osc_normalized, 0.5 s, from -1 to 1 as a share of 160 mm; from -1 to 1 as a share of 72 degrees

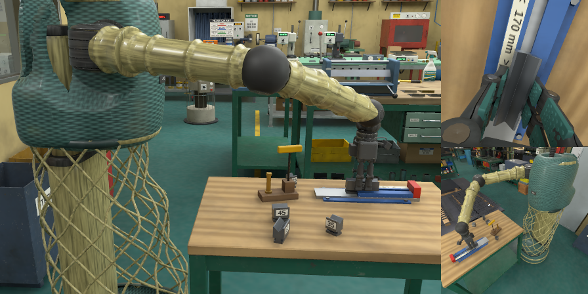R 867 -40 47, -1 0 -100, 7 -100 0, 30. Base. Camera 632 -1389 563, -16 94 -29, 99 17 -1

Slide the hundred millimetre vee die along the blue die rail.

[0.082, 0.006, 0.000, -0.001, 0.007, 0.001, 1.00, 0.000, 0.000, 0.000]
